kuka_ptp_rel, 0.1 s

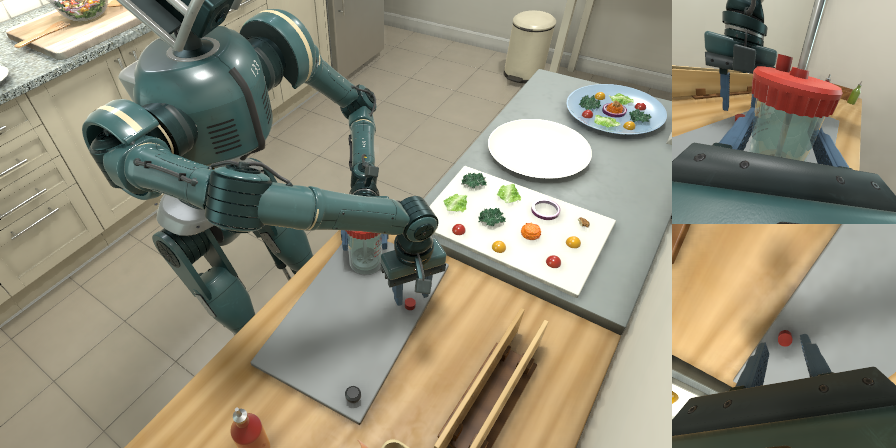R joints 102 7 -126 69 -64 63 91, 537 -45 912, 0 0 -100, -63 -78 0, 45. L joints 15 42 -54 117 -48 1 -97, 404 -1 947, 53 -85 0, -85 -53 0, 71. Torso joints 422. Base. Camera 791 -590 1715, -43 56 -71, 83 55 -7

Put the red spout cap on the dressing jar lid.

R: PTP_REL {A1 0.01, A2 0.13, A3 -0.08, A4 0.32, A5 -0.11, A6 -0.19, A7 0.17}
R: GRIP(33.7)
L: GRIP(55.0)
